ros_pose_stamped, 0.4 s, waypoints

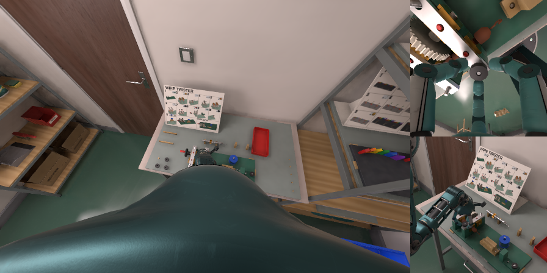R 347 31 127, 0 0 -100, -97 -23 0, 37, tips 0 -27 152, 23 13 152, -23 13 153. Base. Camera 97 4 912, 50 3 -87, 7 -100 0
pose: {position: {x: 0.3468, y: 0.0307, z: 0.1274}, orientation: {x: 0.784, y: -0.620, z: -0.002, w: 0.001}}
gripper: {position: 0.0370}
thumb: {thumb_x: 0.0000, thumb_y: -0.0269, thumb_z: 0.1523}
index: {index_x: 0.0232, index_y: 0.0134, index_z: 0.1524}
middle: {middle_x: -0.0231, middle_y: 0.0133, middle_z: 0.1527}
base: {forward: 0.0000, left: 0.0000, turn_left: 0.000}

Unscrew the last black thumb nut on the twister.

pose: {position: {x: 0.3464, y: 0.0307, z: 0.1272}, orientation: {x: 0.785, y: -0.620, z: -0.002, w: 0.001}}
gripper: {position: 0.0247}
thumb: {thumb_x: 0.0000, thumb_y: -0.0193, thumb_z: 0.1523}
index: {index_x: 0.0169, index_y: 0.0100, index_z: 0.1524}
middle: {middle_x: -0.0193, middle_y: 0.0117, middle_z: 0.1519}
base: {forward: -0.0001, left: -0.0001, turn_left: 0.000}
